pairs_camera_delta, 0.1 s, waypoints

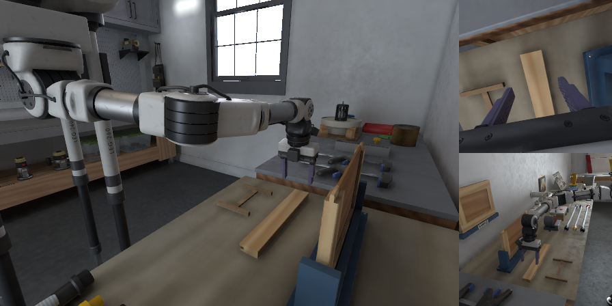R 220 78 740, 10 90 42, 81 17 -57, 75. Base. Camera 1188, 0 -95 -30

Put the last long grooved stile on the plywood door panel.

position x=-36 y=+25 z=-46 rotation rx=+0.1 ry=-0.1 rz=-0.1 | base forward=+0 left=+0 turn_left=+0.0
